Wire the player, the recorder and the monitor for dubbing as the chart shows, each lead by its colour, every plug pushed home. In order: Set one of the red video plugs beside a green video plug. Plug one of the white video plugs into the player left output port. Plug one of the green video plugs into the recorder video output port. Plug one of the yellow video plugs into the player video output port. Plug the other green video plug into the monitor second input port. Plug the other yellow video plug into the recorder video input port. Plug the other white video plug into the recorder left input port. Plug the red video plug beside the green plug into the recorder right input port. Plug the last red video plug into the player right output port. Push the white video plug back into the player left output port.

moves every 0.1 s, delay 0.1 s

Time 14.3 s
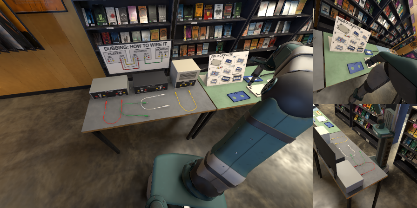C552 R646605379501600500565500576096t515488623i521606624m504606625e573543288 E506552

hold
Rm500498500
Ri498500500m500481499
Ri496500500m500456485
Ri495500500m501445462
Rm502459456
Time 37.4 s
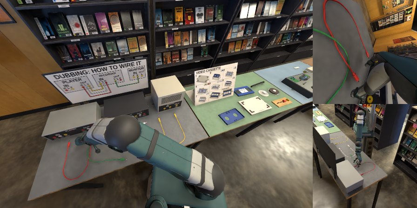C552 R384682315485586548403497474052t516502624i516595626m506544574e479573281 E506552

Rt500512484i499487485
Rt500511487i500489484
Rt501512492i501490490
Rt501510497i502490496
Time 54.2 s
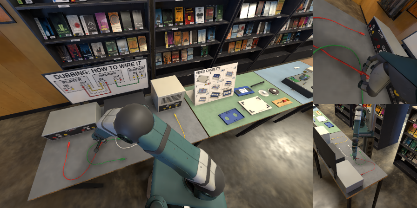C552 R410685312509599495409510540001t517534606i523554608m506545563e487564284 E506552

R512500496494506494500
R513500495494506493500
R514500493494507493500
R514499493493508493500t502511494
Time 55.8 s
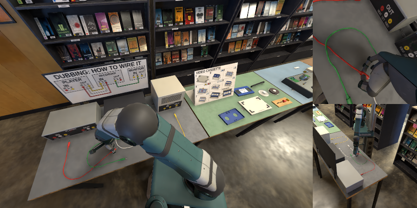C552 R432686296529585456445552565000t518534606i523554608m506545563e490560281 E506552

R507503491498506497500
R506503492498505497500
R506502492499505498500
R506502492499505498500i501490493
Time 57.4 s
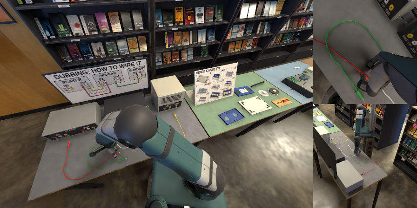C552 R436688291528582449457558569001t519534607i519555609m506545563e489560280 E506552

R498498503t499491500i499513500m500499505
R497497504t498495500i498510499m500498507
R498497505t498498500i498508500m500498508
R498495505t499501500i499505500m500500506
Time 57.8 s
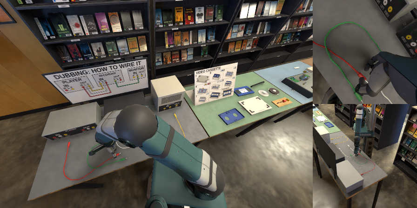C552 R435687292528582449457558569015t518525607i518566608m506543568e489560280 E506552

R498491505i499503500m500501504
R498485505i500500499
R499480505i500498500
R502474504m500500501
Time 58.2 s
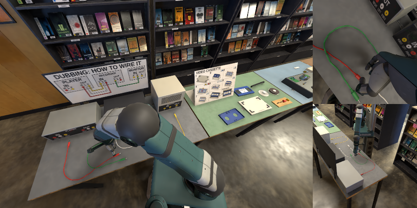C552 R434683294528582449457558570015t518526607i517569607m506544573e491559281 E506552

R505473504
R504481502
hold
hold
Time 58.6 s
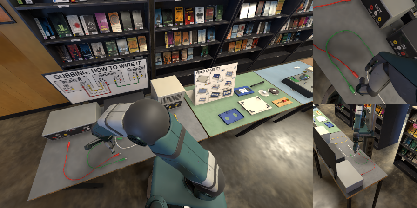C552 R435674295528582449457558570015t518526607i517568608m506544574e496554279 E506552

hold
R501500500
R501500501
hold
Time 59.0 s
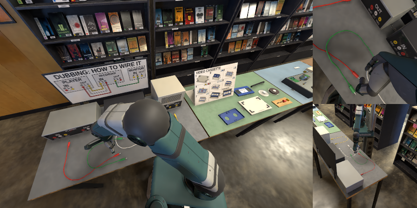C552 R436674295528582449457558569015t518526607i517568608m506544574e496554279 E506552

B500500501
B500500502
B500500503
R500500501
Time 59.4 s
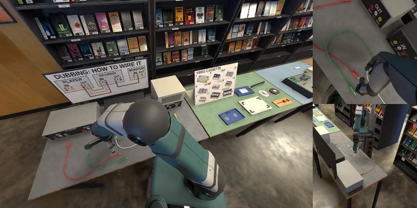C552 R436674296528582449457558569015t518526607i517568608m506544574e496554279 E506552

R501500502500501500500 B500500503
R502500503 B500500504
R502499503 B500500505
B500500504
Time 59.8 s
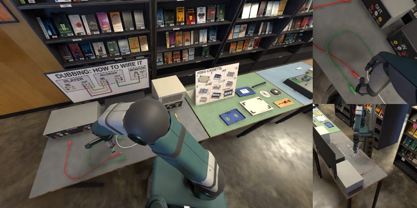C552 R436674296528582449458558570015t518526607i517568608m506544574e496554280 E506552

R501500503500501500500 B499500504
R502500504 B499500505
R502500504500501500500 B500500506
R502500504500501500500 B500500506
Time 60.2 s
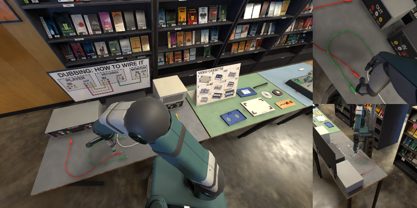C552 R436674298527582449458558570015t518526607i517568608m506544574e497554280 E506552

R503500505500501500500 B500500507
R503500505500501500500 B500500507
R503500504500501500500 B500500508
R503500505500502500500 B499500508
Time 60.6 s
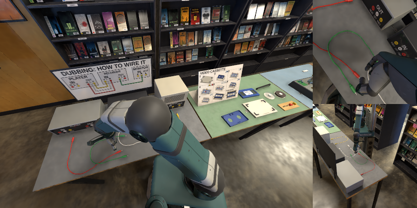C552 R437674300526582449460558571015t518526607i517568608m506544574e497554281 E506552

R503500506 B499500508
R504499507500502500500 B500500508
R504500507 B500500509
R504500507500502500500 B500500510
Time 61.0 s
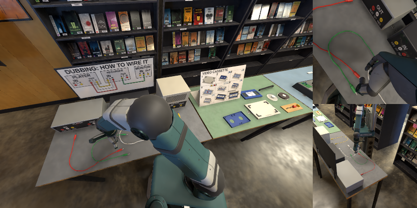C552 R439674302525582448461558572015t518526607i517568608m506544574e498554282 E506552

R504500506 B499500510
R504500507500502500500 B499500510
R505500508500502500500 B499500511
R505500508500502500500 B500500512
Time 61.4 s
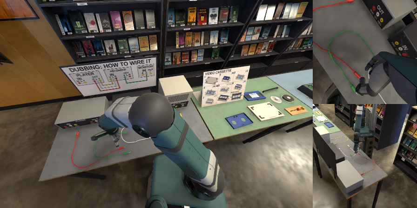C552 R440674305524582447463558573015t518526607i517568608m506544574e499554284 E506552

R505500508500502500500 B500500512
R505500509500502500500 B500500512
R506500510500502500500 B499500512
R506500509500502500500 B499500513
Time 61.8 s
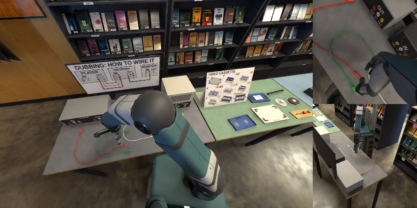C552 R442674308522582447465558574015t518526607i517568608m506544574e500554285 E506552

R506500508500502500500 B499500513
R506499509500503500500 B500500514
R507499511500503500500 B500500514
R507500511500503500500 B500500515
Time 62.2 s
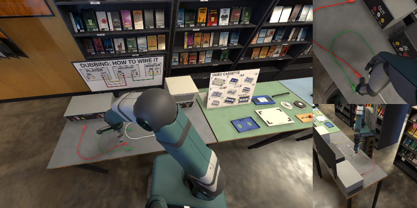C552 R444674312520582446468558575015t518526607i517568608m506544574e501553287 E506552

R507500511500503500500 B499500515
R507500510500503500500 B499500515
R508500510500502500500 B499500515
R509500511500503500500 B499500516
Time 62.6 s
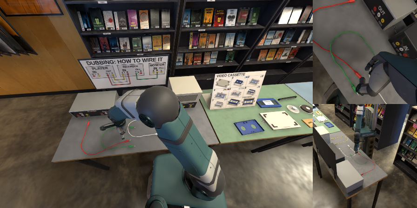C552 R447674316518582445471558576015t518526607i517568608m506544574e502553289 E506552

R509500512500503500500 B499500517
R509500511500503500500 B499500517
R509500512500503500500 B500500517
R510500512500503500500 B500500517
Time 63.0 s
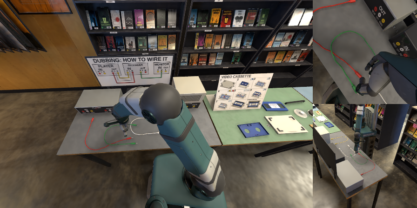C552 R451674321516582444475558578015t518526607i517568608m506544574e504553291 E506552

R510500512500503500500 B499500518
R510499512500504500500 B499500518
R510499511500504500500 B499500519
R511500513500504500500 B499500519
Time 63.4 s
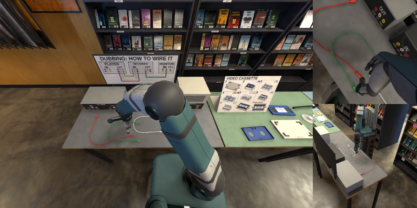C552 R455674326513582444479558579015t518526607i517568608m506544574e506553293 E506552

R512500513500503500500 B499500519
R512500512500504500500 B499500519
R512500512500504500500 B499500520
R512500512500504500500 B499500520
